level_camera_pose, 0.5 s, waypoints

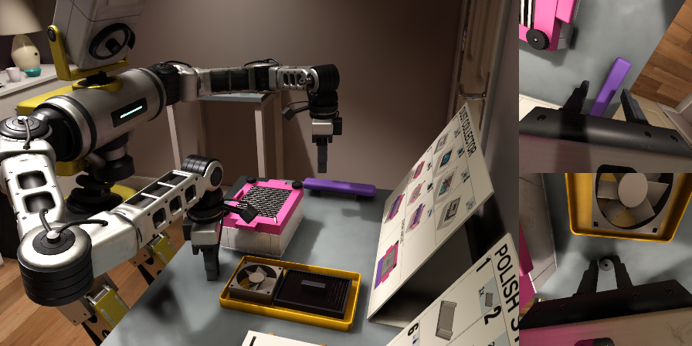R -122 536 707, 0 100 0, -1 0 -100, 28. L 132 450 1000, 0 100 0, 16 0 99, 58. Base. Camera 1351, -2 43 90, 100 6 0
R470634427500600500499500400028 L533612500500600500516500599058 B500500500

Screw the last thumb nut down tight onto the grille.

R470634427499600500499500400020 L544624502500600500534500594058
